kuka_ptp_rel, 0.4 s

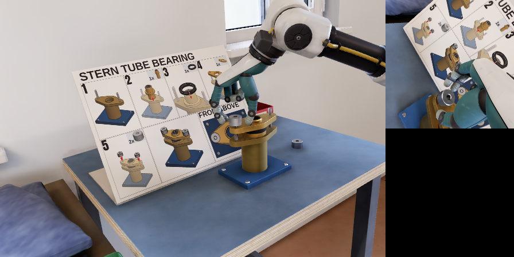R joints -5 25 122 10 -81 26, 410 -338 147, 0 0 -100, 97 -24 0, 41, tips 15 19 124, 24 75 125, 7 74 125, -10 40 66, -21 39 60. Torso joints 457. Base. Camera 340 350 383, 22 -91 -34, -98 -20 -9

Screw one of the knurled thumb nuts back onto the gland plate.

PTP_REL {A1 -2.66, A2 10.92, A3 -0.06, A4 17.17, A5 8.25, A6 -9.88}
GRIP(40.5)
